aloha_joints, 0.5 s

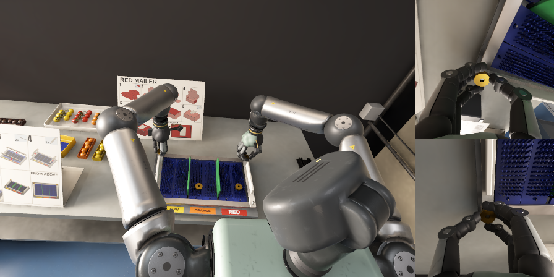R joints 110 5 -123 65 -71 34 56, 627 -70 44, -5 0 -100, -6 100 0, 22, tips 0 -15 143, 23 5 141, 0 25 147, -23 5 141. L joints 112 31 -126 68 -77 28 140, 628 325 43, -7 0 -100, -95 -29 6, 22, tips 0 16 143, 23 -5 141, 0 -24 147, -23 -7 142. Torso joints 670. Base. Camera -83 214 806, 73 -9 -68, -2 -99 11
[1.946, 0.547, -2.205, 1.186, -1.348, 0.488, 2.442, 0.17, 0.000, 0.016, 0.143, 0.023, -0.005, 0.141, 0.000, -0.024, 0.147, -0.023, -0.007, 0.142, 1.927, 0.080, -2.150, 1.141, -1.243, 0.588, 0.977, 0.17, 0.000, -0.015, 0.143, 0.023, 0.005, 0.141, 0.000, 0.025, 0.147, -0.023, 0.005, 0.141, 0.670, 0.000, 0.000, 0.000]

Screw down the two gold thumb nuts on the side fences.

[2.019, 0.496, -2.395, 1.209, -1.202, 0.607, 1.464, 0.06, 0.000, -0.003, 0.135, 0.023, -0.006, 0.143, 0.000, -0.003, 0.140, -0.023, -0.009, 0.144, 1.904, 0.078, -2.110, 1.117, -1.285, 0.564, 1.994, 0.05, 0.000, 0.002, 0.135, 0.023, 0.005, 0.142, 0.000, 0.003, 0.140, -0.023, 0.005, 0.142, 0.670, 0.000, 0.000, 0.001]
